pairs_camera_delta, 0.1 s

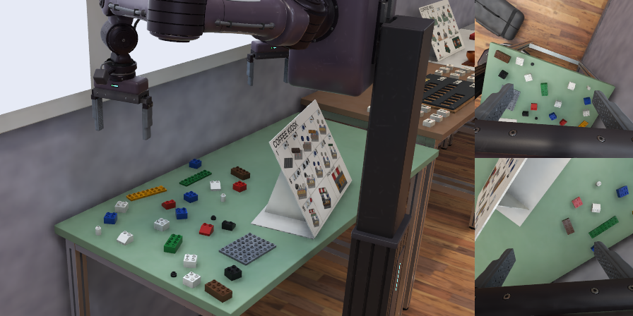R 96 -242 1986, -4 92 40, -93 11 -34, 110. L -254 -64 1426, -4 92 40, -93 -18 33, 110. Base. Camera 917, 4 -92 -40

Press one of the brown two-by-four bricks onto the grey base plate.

R: position x=-1 y=+5 z=+3 rotation rx=+0.0 ry=+0.1 rz=+0.0 | L: position x=-1 y=+5 z=+3
